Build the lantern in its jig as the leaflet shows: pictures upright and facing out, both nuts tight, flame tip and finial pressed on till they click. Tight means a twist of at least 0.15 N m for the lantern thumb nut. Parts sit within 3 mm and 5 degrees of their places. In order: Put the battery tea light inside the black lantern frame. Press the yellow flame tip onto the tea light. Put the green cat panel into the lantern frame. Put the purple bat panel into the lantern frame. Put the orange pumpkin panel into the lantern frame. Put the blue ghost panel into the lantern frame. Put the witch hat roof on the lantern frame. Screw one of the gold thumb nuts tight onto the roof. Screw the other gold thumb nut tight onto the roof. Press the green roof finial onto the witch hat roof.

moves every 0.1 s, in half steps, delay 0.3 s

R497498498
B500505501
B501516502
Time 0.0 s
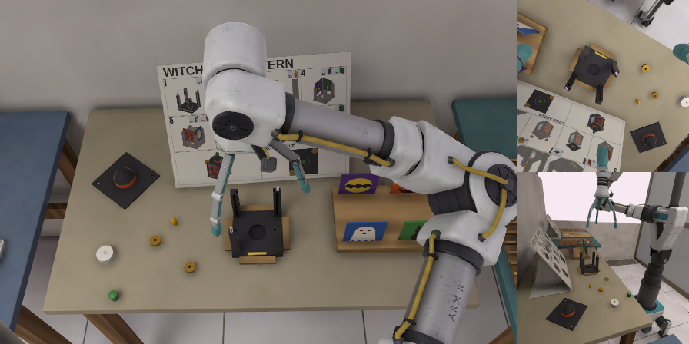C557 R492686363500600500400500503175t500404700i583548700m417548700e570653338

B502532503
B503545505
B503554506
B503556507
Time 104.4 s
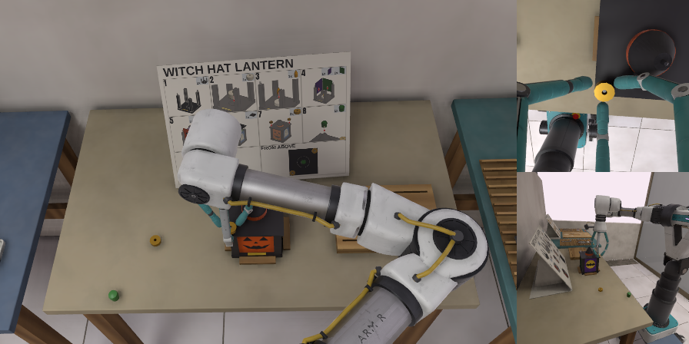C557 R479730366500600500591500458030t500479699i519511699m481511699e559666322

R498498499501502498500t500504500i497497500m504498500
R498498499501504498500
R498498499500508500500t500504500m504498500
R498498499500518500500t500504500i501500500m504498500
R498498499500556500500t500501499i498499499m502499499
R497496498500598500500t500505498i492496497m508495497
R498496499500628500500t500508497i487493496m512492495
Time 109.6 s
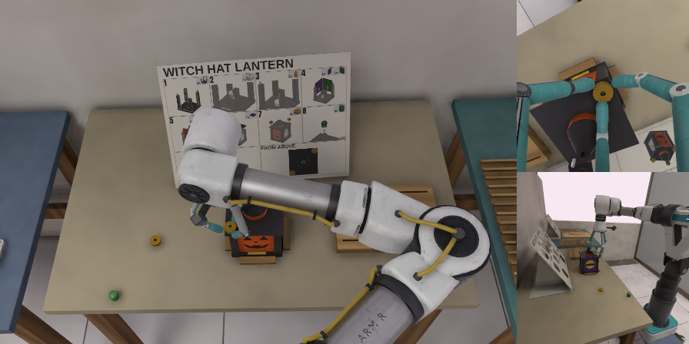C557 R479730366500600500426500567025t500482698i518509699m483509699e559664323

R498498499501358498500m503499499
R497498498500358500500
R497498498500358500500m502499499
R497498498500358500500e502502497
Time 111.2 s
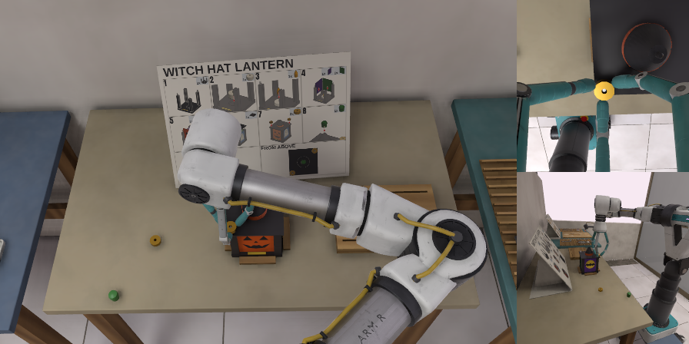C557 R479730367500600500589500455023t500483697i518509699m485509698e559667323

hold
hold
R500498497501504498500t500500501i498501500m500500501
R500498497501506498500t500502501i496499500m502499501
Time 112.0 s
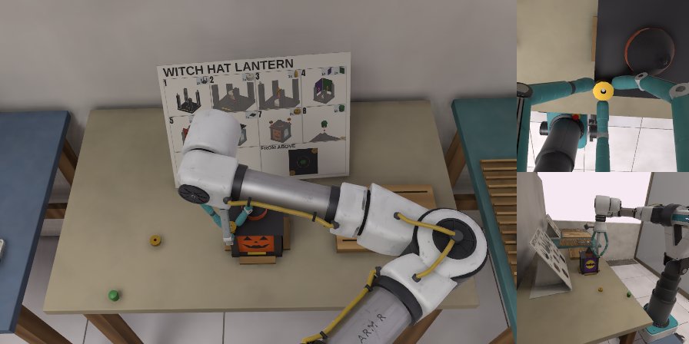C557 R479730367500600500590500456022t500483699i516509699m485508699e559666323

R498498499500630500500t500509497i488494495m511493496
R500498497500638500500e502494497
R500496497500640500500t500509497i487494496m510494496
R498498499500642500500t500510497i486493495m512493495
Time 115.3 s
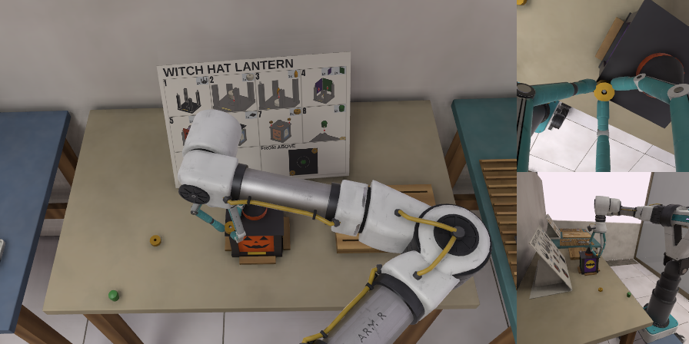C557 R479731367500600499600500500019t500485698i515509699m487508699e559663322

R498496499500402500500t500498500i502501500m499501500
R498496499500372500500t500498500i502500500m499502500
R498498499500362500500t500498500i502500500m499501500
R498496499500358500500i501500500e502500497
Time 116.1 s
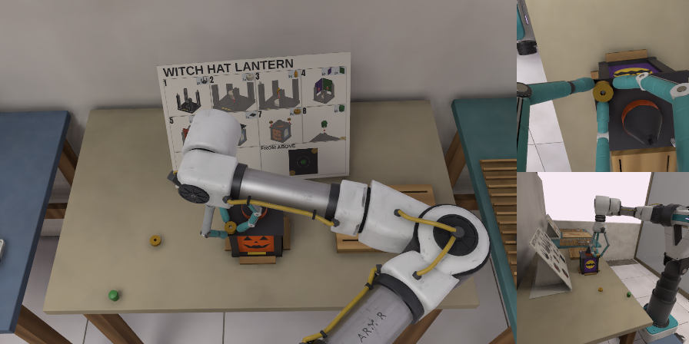C557 R479730367500600500539500592027t500481699i518510699m483510699e559663322

R498498499500358500500i501501500e502502497
R498498499500358500500t500499501
R498498496501358498500
R498500496501358498500
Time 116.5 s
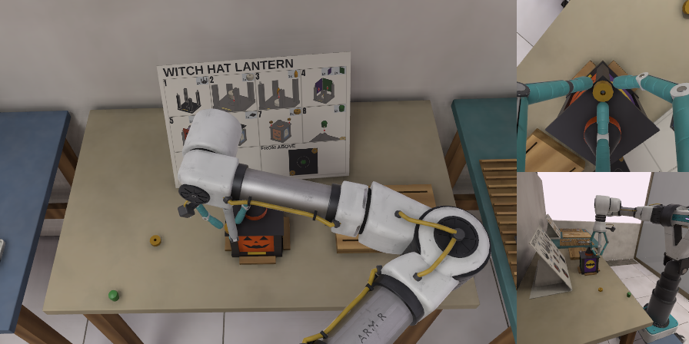C557 R479730367500600500463500593029t500479699i518510699m481511699e559664322

R497500498500358500500e501504498
R498498499500358500500
R498496499500358500500
R500496497501358498500e502502497
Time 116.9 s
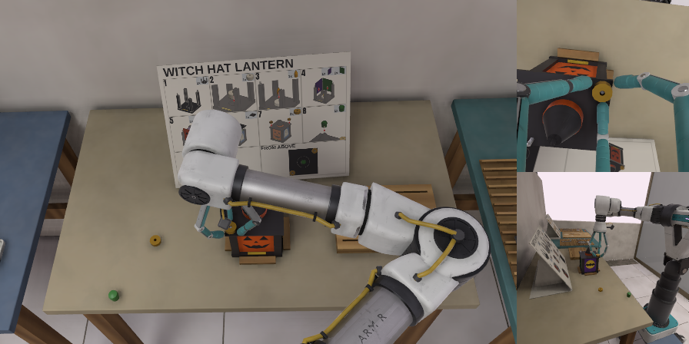C557 R479730366500600501404500529031t500478700i519511699m481511699e559665322

R497498498501358498500
R497498498501356498500
R497496498500356500500
R498496499500358500500e502502497
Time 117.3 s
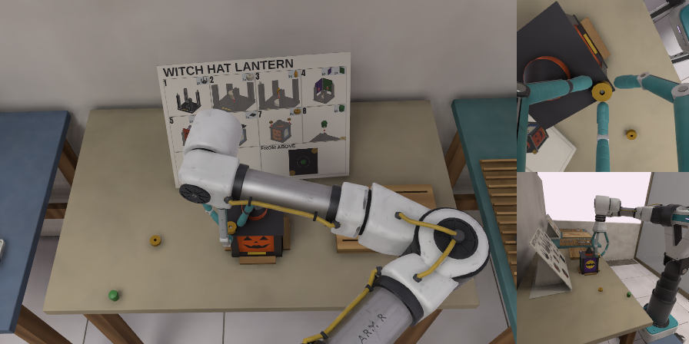C557 R480730367500600500417500444031t500478700i519511699m481511699e559665322

R498496499500358500500
R497498498500358500500
R497498498500358500500e501504498
R497498498500358500500
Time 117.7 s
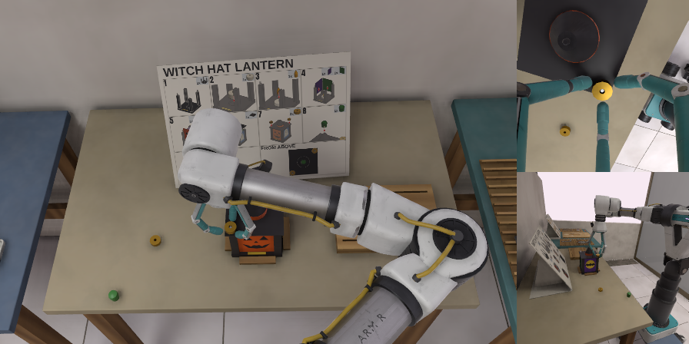C557 R479730367500600500493500400031t500478700i519511699m481511699e559666323

R498496499500366500500
R498498496500408500500
R500498497502454501500
hold
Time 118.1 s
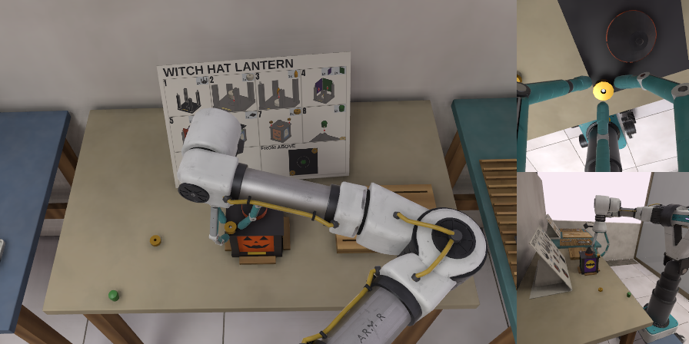C557 R479730367500600499580500439031t500478700i519511699m481511699e559667323

hold
hold
R497500500501504498500t500503500i498499500m502499500
R498502499t500505500i496498500m504498500
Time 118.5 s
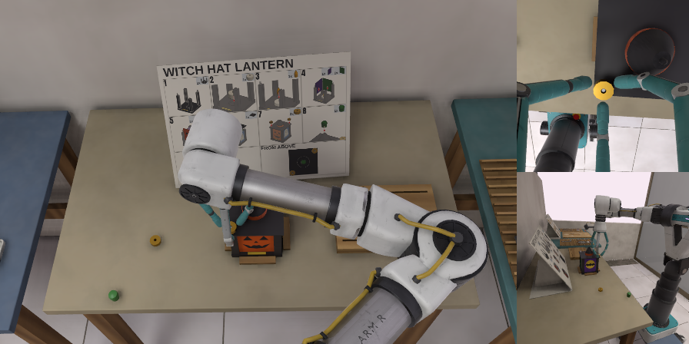C557 R479730367500600500590500457031t500478700i519511699m481511699e559667322

R497502498500508500500t500505500
R497500498500518500500t500505500i497498500m504498500
R498498499500556500500t500504500i501500500m504498500e502494497
R498496499500598500500t500504499i495497499m504497499
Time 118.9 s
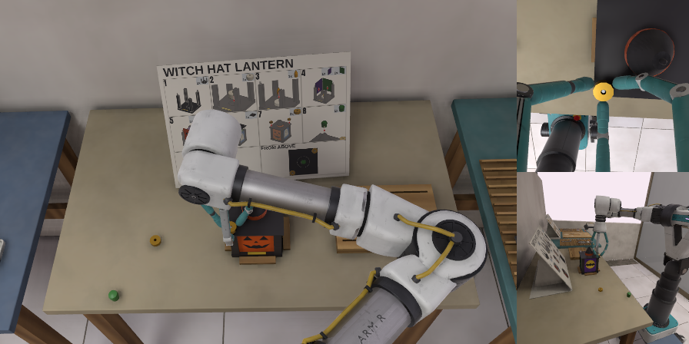C557 R479730367500600500589500455023t500483700i516510699m485509699e559667322

R498496499500628500500t500507497i490494497m508494497
R498496499500640500500t500506497i492496497m506495497e502496497
R500498497500642500500t500507498i490496497m507495497
R498498496500642500500t500508497i489495496m509495496
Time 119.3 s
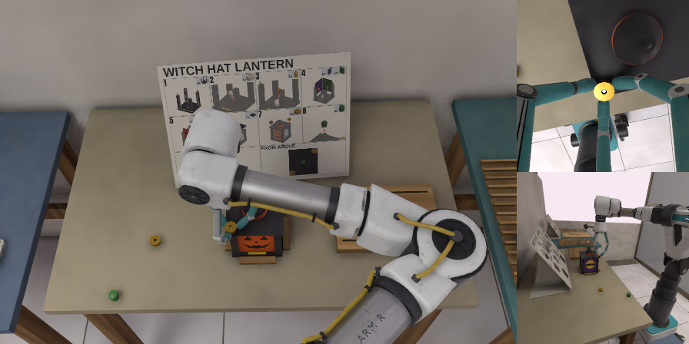C557 R479730367500600500564500423021t500485700i516509699m486508699e559667323

R498498496500640500500t500509497i487494496m510494496e506498495
R498498499500640500500t500511496i485493494m512493495
R498496499500642500500t500512496i483492494m513493495
R498496499500642500500t500512496m514492495e502496497
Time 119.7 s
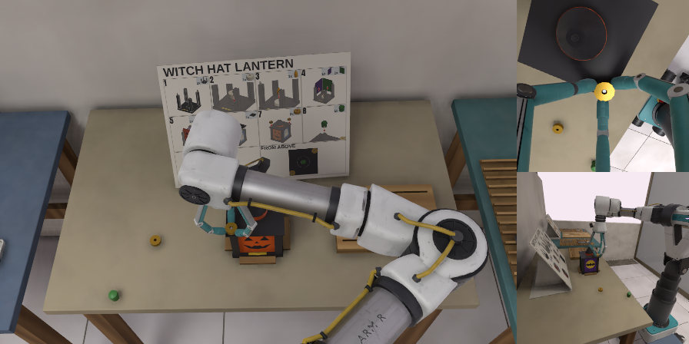C557 R480731367500600500470500405019t500485699i516508699m488507698e559666322

R497496498500642500500
R497498498500642500500i483491494
R497498498500642500500
R497498498500642500500e506496495
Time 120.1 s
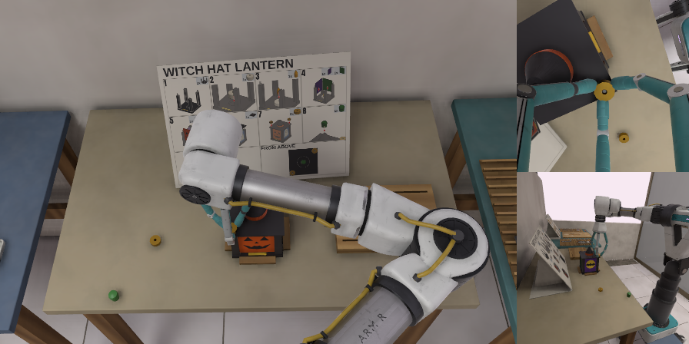C557 R480731367500600500407500463018t500486699i516508699m488507699e559665322

R497498498500640500500
R497496498500640500500
R497498498500642500500
R496498499500642500500e506496495
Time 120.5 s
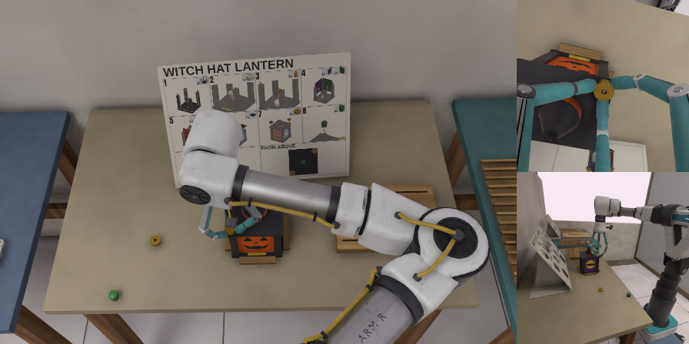C557 R480731367500600500413500549018t500485699i516508699m488507699e559665322

R496498499502642501500
R496498499502642501500
R496498499500642500500
R496498499500642500500e502496497
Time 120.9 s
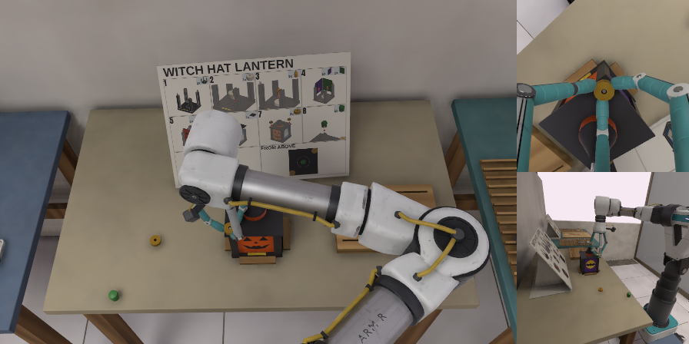C557 R479731366500600500483500598018t500485699i516508699m488506699e559664322

R497498500500640500500i483492494m515494494
R497498500500640500500
R497500500502642501500
R497500500500634500500e502496497
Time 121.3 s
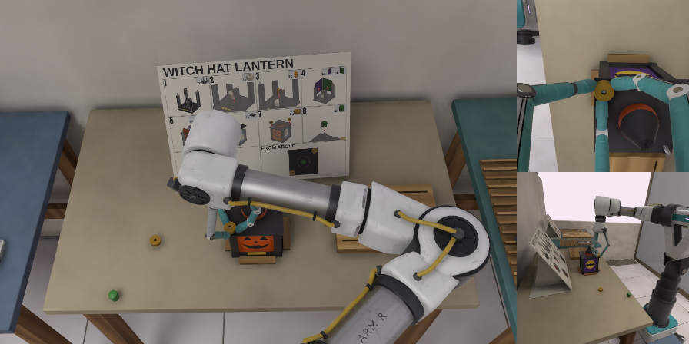C557 R479731366500600500557500582018t500485699i515508699m487506699e559664323

R497498500500592500500
R497498500500546500500
hold
Ri484490493m516494494
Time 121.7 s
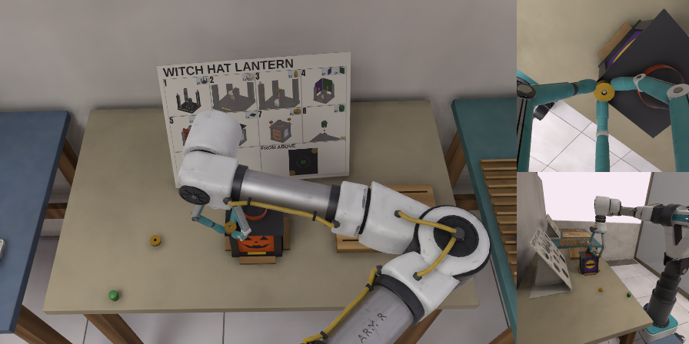C557 R479731367500600500599500512018t500486699i515509699m487507699e559664322

hold
Rt500508498i488492496m512495496
R498498499501496498500t500503499i496497499m504498499
R498500499501486498500t500499500i500501500m499500500
R498500499500446500500t500499500i501501500m499501500
R501498498500402500500t500498500i502501500m499501500
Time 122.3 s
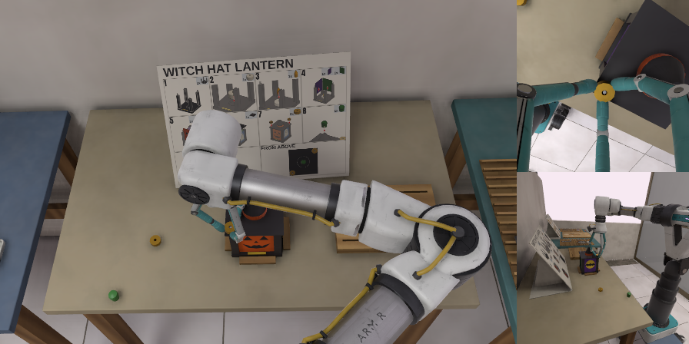C557 R479731367500600500600500500018t500486699i515509699m487507699e559663322

R501496498500370500500t500498500i502501500m499502500
R498494499500360500500t500497500i503501500m499502500e506500495
R497496498500358500500i501500500
R496498499500358500500t500498500
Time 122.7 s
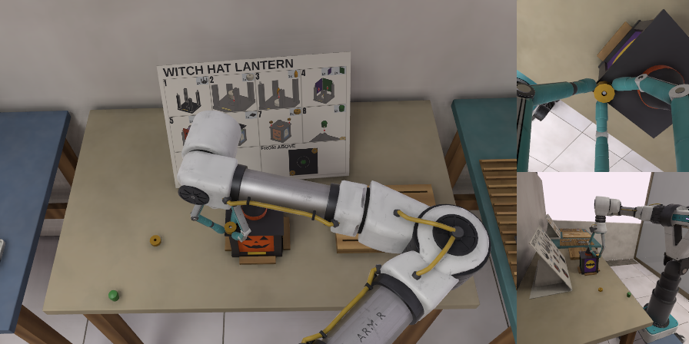C557 R479731367500600500592500538023t500483699i516511699m484508699e559664322

R498498499500358500500t500498500m499501500
R498498499500358500500m499501500e502502497
R500498497500358500500t500498500i501500500m499501500
R497496498500358500500m499501500
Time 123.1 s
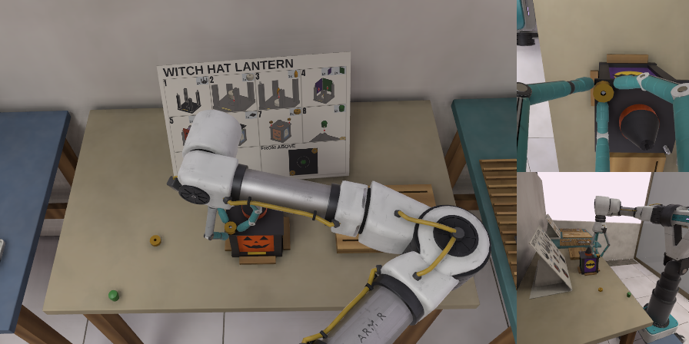C557 R479731367500600500528500596027t500480699i518511699m483509699e559665322

R497498498500358500500
R496496499501358498500e500502500
R498496499501358498500
R500496497501358498500
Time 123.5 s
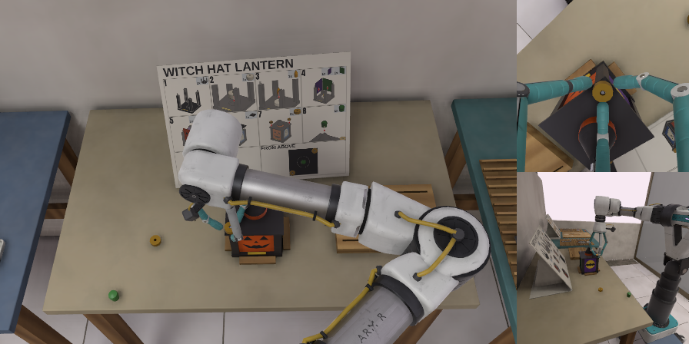C557 R479731367500600500443500582030t500478699i519511699m482511699e559665322

R500498497500358500500e504504495
R500498497500358500500
R497498498500358500500
R497498498500358500500e501502498
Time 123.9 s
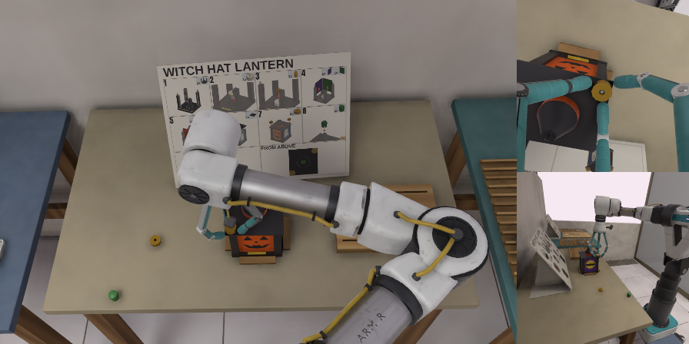C557 R479730367500600500400500507031t500478699i519511699m481511699e559665322

R498498499500358500500
R500498497501358498500
R500498497501358498500
R500498497500358500500e502502497
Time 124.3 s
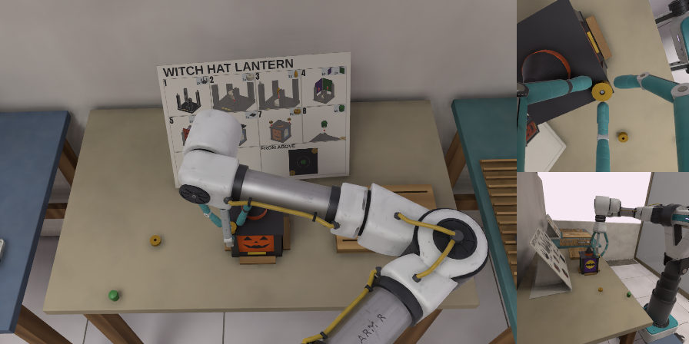C557 R479731367499600500424499435031t500478699i519511699m481511699e559666322

R498498499500358500500
R497496498500358500500
R497496498500358500500
R497496498500366500500e502502497
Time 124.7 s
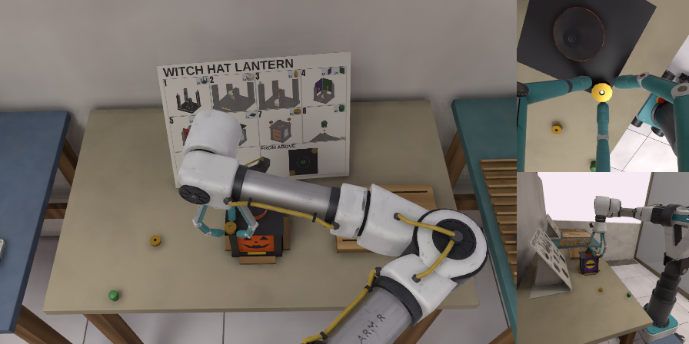C557 R480731367500600499515499401031t500478699i519511699m481511699e559666322

R498498499500406500500
hold
hold
hold
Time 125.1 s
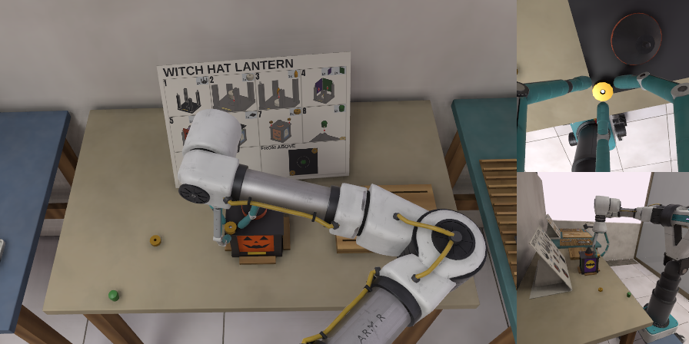C557 R479730367500600499579499439031t500478699i519511699m481511699e559667323

hold
R497498498t500504500i496498500m504498500
R496500499500504500500t500509500
R496500499500508500500t500503500m504498500
R496500499500518500500t500504500i497498500m504498500
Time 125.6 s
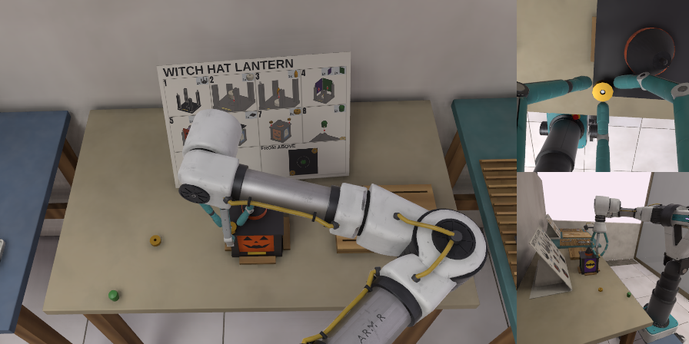C557 R479731367500600500590500456031t500478699i519511699m481511699e559667323

R497498498500554500500i496497499m504497499
R497498498502596501500t500512496i485491494m514491494
R497498498501624498500t500516494i479489491m520487491e506496495
R497496498501634498500m519487492
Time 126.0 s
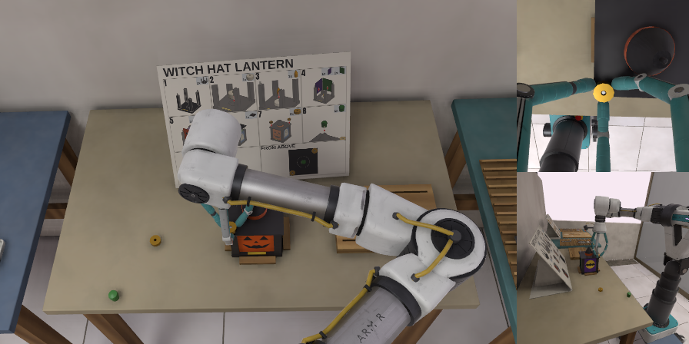C557 R479731367500600499586500449022t500484699i516509699m486509700e559667323

R497496498500636500500t500517494i477488491m520485491
R497496498500636500500t500519492i474487489m522483489
R497496498500636500500t500522492i471485488m524481488e506496495
R497496498500636500500
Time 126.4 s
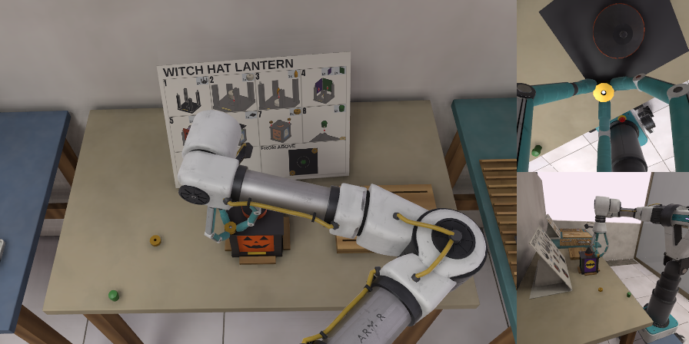C557 R479731367500600500528500404018t500485698i515508699m488510698e559667323

R497496498500638500500i472486488
R498496499500638500500m523481488
R498496499500636500500e502496497
R498496499500636500500
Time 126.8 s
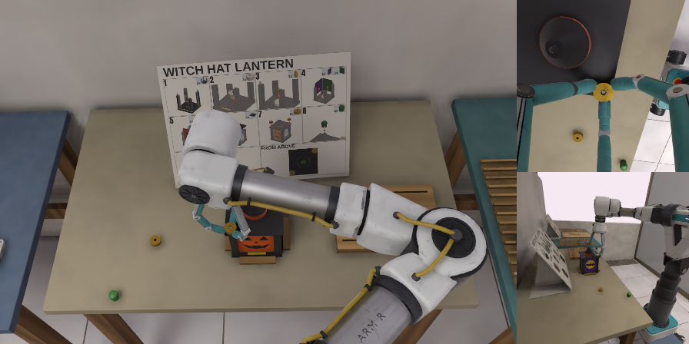C557 R479731367500600500455500411018t500485698i514508699m489509698e559666323

R497496498500636500500
R497496498500632500500e502496497
R497496498500608500500
R498496499500582500500
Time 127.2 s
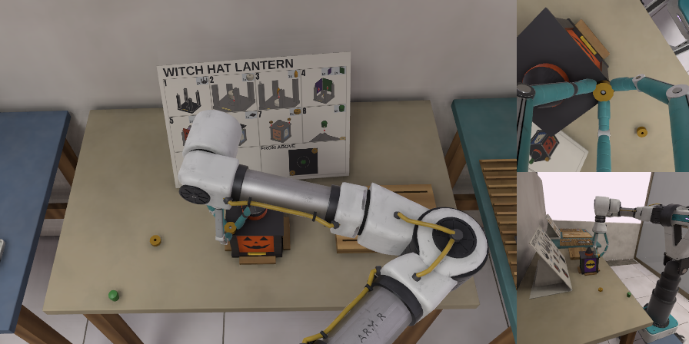C557 R479731367500600500401500486018t500485698i514508699m488509698e559666323

R498496499500564500500
R497496498500556500500t500520493i477487490m521483490
R497496498500554500500t500518494i479488491m519485491
R497496498500554500500t500515495i483490493m516486493
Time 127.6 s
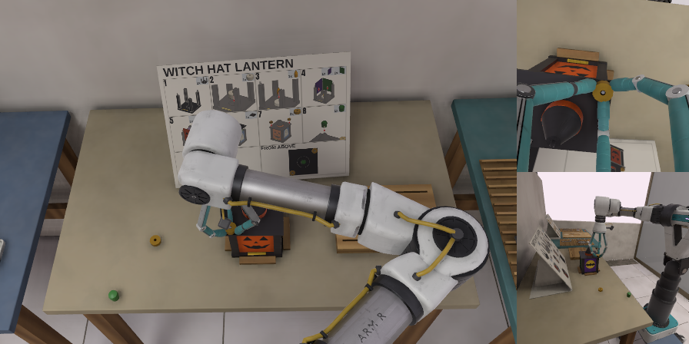C557 R479731367500600500413500549017t500485698i513508699m488508698e559665322

R498496496500554500500t500518493i480488491m519485491
R498496496500554500500t500521492i477487489m522483489e504494495
R497496498500554500500t500516495i483490493m516486493
R497496498500554500500
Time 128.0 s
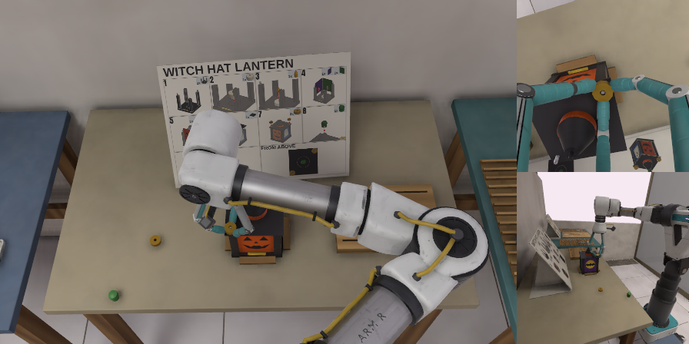C557 R479731367500600500435500576018t500485699i513508699m487508699e559665323

R497496498500556500500
R497496498500556500500t500516494m516486492
R498496499500554500500
R498496499500554500500t500518493i480489491m519484490
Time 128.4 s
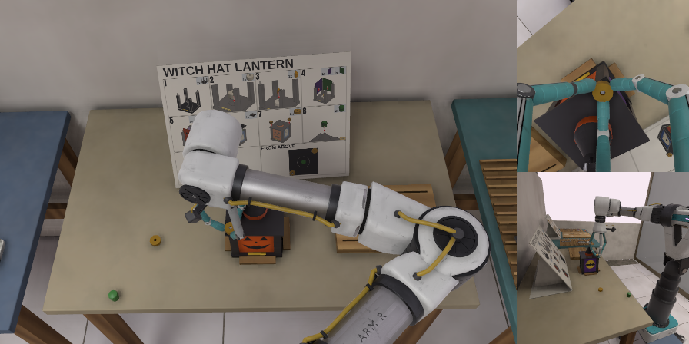C557 R479731367500600500460500592018t500485699i513508699m487508699e559665322

R497496498500554500500t500521492i477487490m521482489
R496496499501556498500t500523491i473486488m523480488
R494496498501556498500i473487488e505494496
R495496496500552500500m522479488
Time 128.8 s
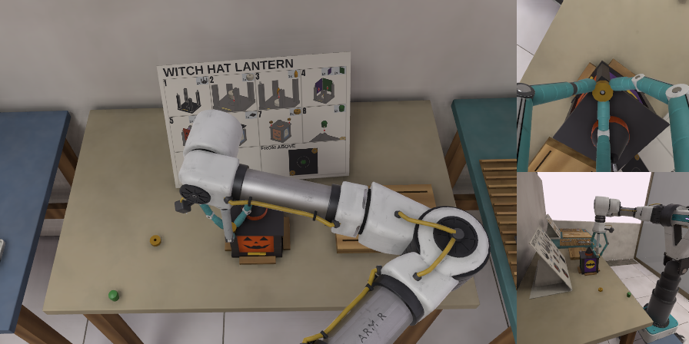C557 R479731367500600500498500600018t500484698i514507699m488509699e559665322

R497496498500542500500
R497496498500530500500m521477488
R497496498500522500500
R496496499502520501500i470489488
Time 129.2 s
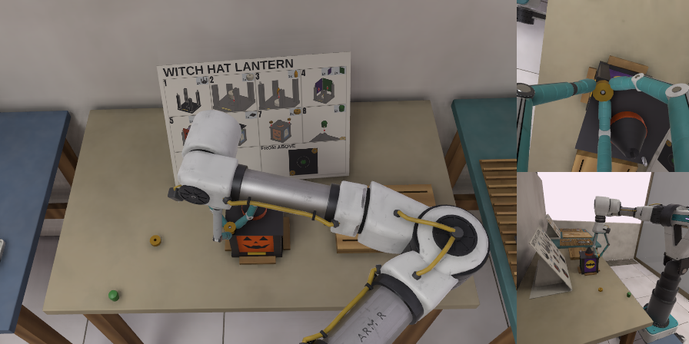C557 R479731367500600500531500595018t500485698i515506699m489510698e559664323

R497496500502518501500i469489487m523487489
R497496500500518500500
R497498498500496500500m524488489
hold
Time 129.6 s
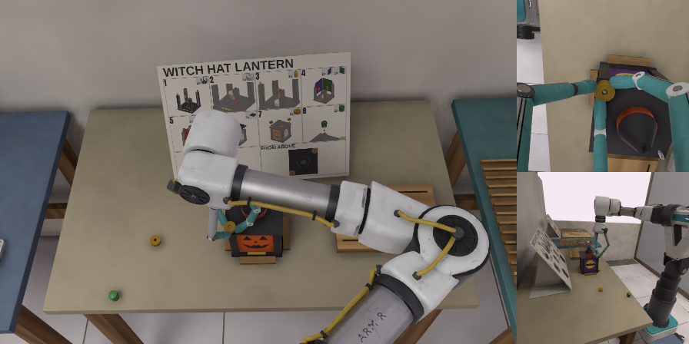C557 R479731367500600500544500590017t500486698i516506699m487503698e559664322

R498498499500490500500
Rt500519493
hold
Ri468488487m525489489
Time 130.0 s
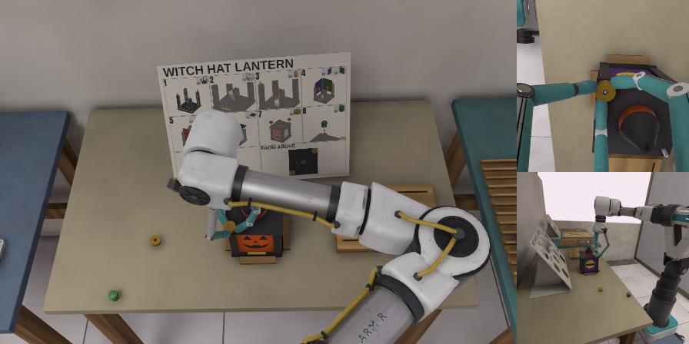C557 R479731366500600500545500589017t500487697i516507699m487505698e559664322

R497498500500504500500
R497498500500514500500
R497498500500522500500m526490489
R497498500500526500500
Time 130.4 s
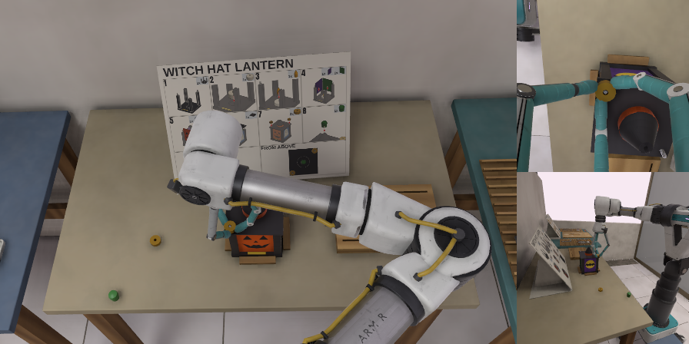C557 R479731366500600500544500590017t500487697i516508699m488505698e559664322

R497498500500528500500i467490486
R497498500500528500500
R497498500500528500500i465492486m524487489
R497498500501528498500
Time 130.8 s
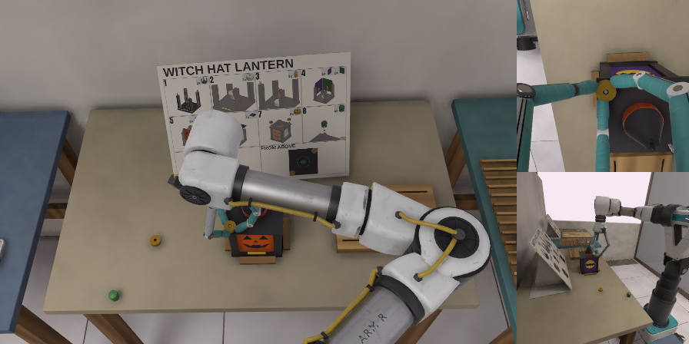C557 R479731366500600500555500583017t500487697i517506699m489507698e559664322

R497498500501524498500t501517494i463493486m523485489
R498498499500500500500t501517494i463495486m522484489
hold
Rt501516494i462496485m522482489
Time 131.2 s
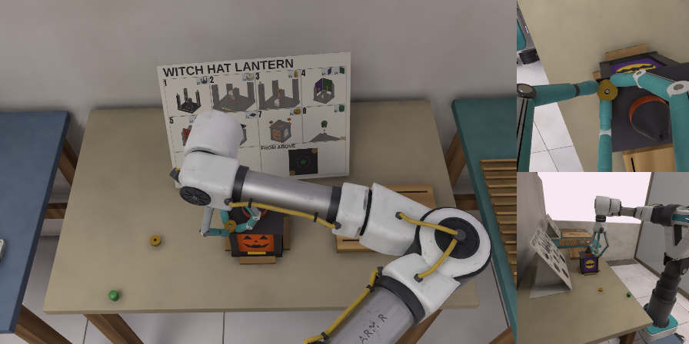C557 R479731366500600500570499572017t500489697i519505699m491510698e559664322

hold
Rt501516494i460497485
Rt501515495i462494486m521483490
Rt501507498i483496495m510491496
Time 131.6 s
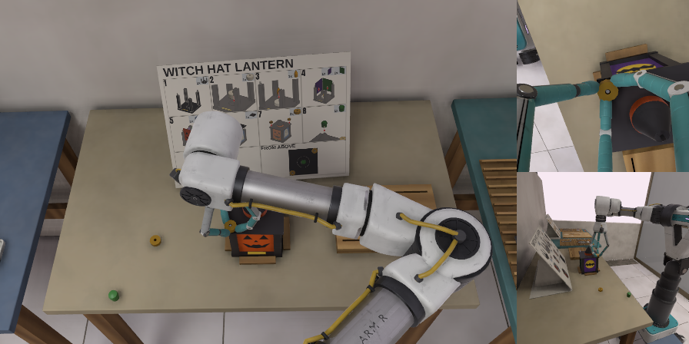C557 R479731366500600500567500574018t500488698i519506699m490510698e559665322

Rt500499500i500499500m501500500
Ri501501500m499501500
R498498499t500499500i501502500m498501500
Rt500499500i501502500
Rt500498500i502502500m498501500
Rt500498499m498501500
Ri500500499
Ri499499500
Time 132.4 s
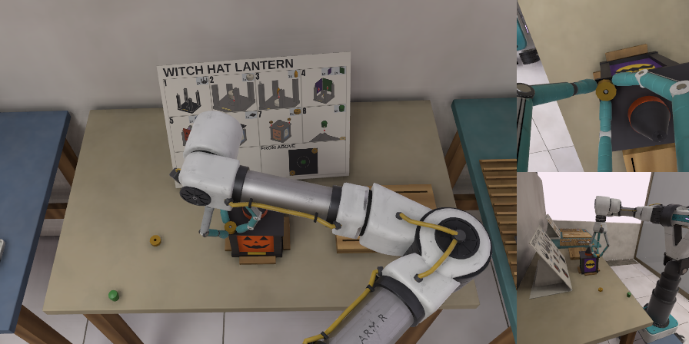C557 R479731366500600500567500574024t500484698i521508699m487511699e559665322

hold
R498496499
hold
R497480498t500501500
R497460498
R482450501500482500500
R457456508500454500500t500497501i499502500m497500500
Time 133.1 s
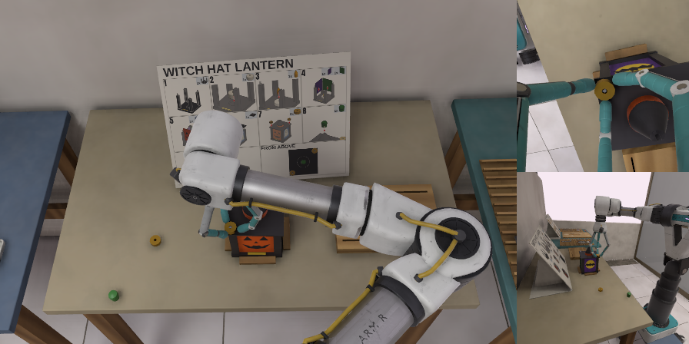C557 R480730366500600500567500574026t500483697i521508699m486512699e560665322

R430480513500426500500t500495502i499503500m496500500
R416508515501410498500t500495502m496500501e442506554
R410530513501402498500t500496501e437514555
R410538510500400500500i500501500m498499500
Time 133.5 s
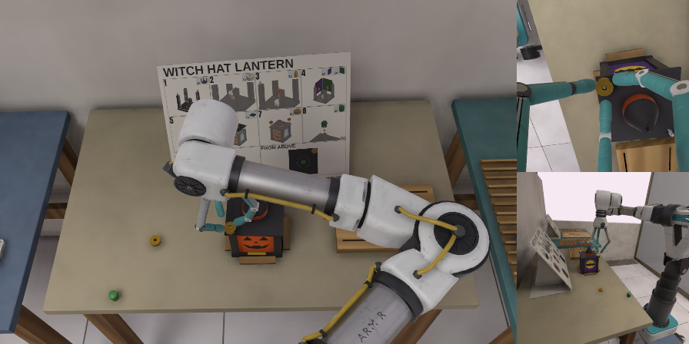C557 R475723367500600500554500584027t500482698i521509699m484512699e555661327

R408538509500400500500m499499500
R410540510500402500500
R410542510500402500500
R413540513502400501500e430522537
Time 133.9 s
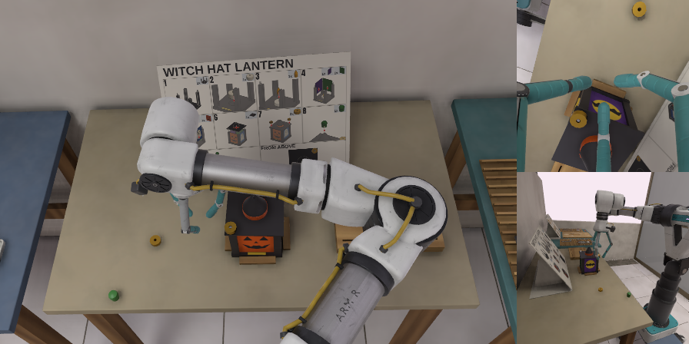C557 R461727370500600500503500600032t500478699i520511699m481512700e545663335

R416546512502402501500e431524533
R422556512502408501500e438528526
R437562508502428501500
R461560506500456500500
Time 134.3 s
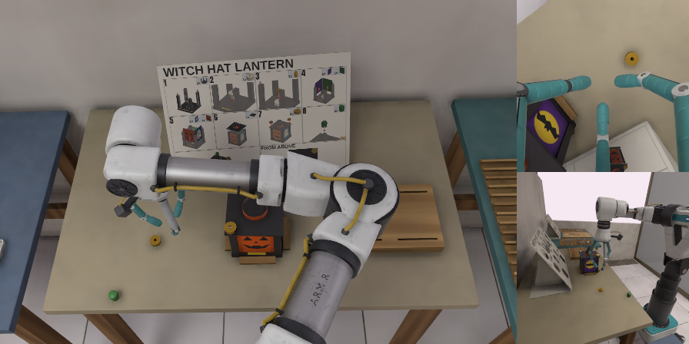C557 R445735372500600499444501583033t500477699i520511699m480511699e532668344

R482542501502480501500
hold
R497504498
R498498499
